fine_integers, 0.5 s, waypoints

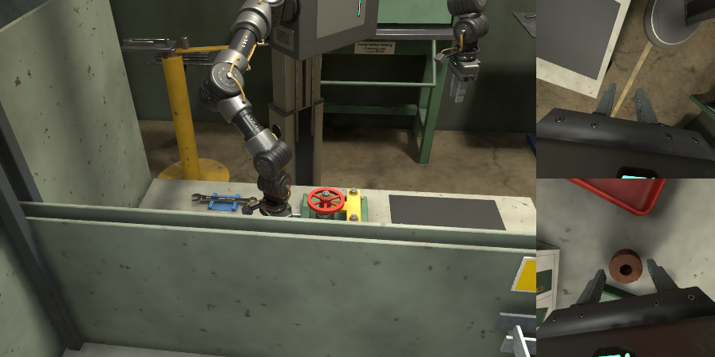R 457 -517 37, 0 0 -100, -100 5 0, 72. L 537 119 329, 0 0 -100, -85 53 0, 33. Camera 1296 -1086 1019, -67 44 -60, 57 82 -4
45701,-51669,3665,21628,-22784,-42,7209,53678,11867,32907,15285,-27444,16,3330

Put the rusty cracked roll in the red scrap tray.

45684,-51688,3632,21632,-22784,-33,4507,53645,11860,32920,15280,-27446,18,3330
